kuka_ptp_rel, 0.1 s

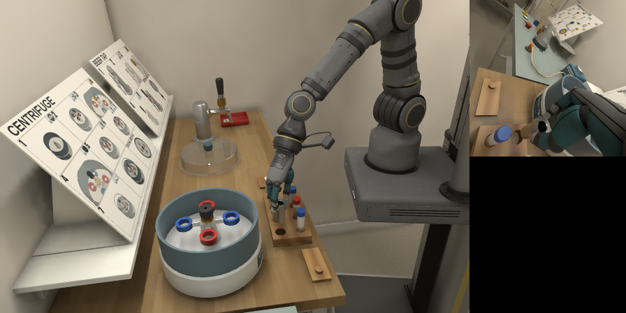R joints -33 7 3 122 41 21 -59, 369 290 110, 0 0 -100, 51 86 0, 15, tips 13 19 104, 14 56 105, 6 37 53. Torso joints 530. Base. Camera 339 905 563, 17 -87 -47, -99 -15 -9

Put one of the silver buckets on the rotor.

PTP_REL {A1 -0.21, A2 -1.04, A3 -0.30, A4 -1.08, A5 -2.40, A6 1.80, A7 2.64}
GRIP(0.3)
